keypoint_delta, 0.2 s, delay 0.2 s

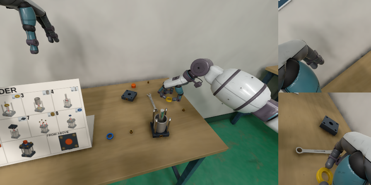R 178 469 536, 0 100 0, -91 0 41, 18, tips 24 31 134, 26 84 136, 9 56 79. L -360 130 476, 0 100 0, 9 0 -100, 119, tips 21 14 152, 30 -130 154, 6 -130 154. Base. Camera 1363, 0 61 79, 100 0 0

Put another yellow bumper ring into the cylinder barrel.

R496440492487499507514499494t501508497i501492497m500500500 L500500500 B500500500
